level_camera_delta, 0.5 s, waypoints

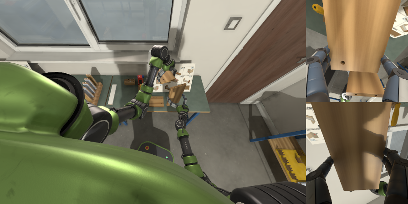R 182 702 427, -33 1 94, -94 0 -33, 113, tips 0 -64 146, 12 66 147, -12 66 147. L 102 594 535, -1 100 0, 94 1 33, 113, tips 0 64 146, 12 -66 147, -12 -66 147. Base. Camera 956, 0 88 47, 100 0 0

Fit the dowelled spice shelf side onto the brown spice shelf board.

R498501505500500500485t500547498i500461501m500459501 L497502505500500500485t500454499i500541501m500542502 B499499500
